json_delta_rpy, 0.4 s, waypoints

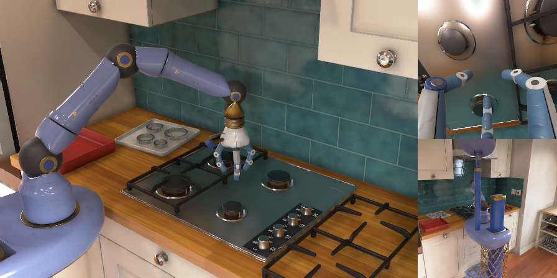R 546 -264 88, 0 -1 -100, 71 71 0, 60, tips 0 -38 146, 33 19 147, -33 19 146. Base. Camera -596 -1206 882, 67 61 -42, 66 -75 -3

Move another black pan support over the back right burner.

{"arm": {"position": {"x": 24.2, "y": 157.5, "z": 0.5}, "rotation": {"roll": 0.4, "pitch": 0.4, "yaw": 0.5}, "thumb": {"thumb_x": 0.0, "thumb_y": -0.1, "thumb_z": 0.0}, "index": {"index_x": -0.3, "index_y": 0.6, "index_z": -0.7}, "middle": {"middle_x": -0.2, "middle_y": 0.0, "middle_z": 0.0}}, "base": {"forward": 0.0, "left": 0.1, "turn_left": 0.0}}
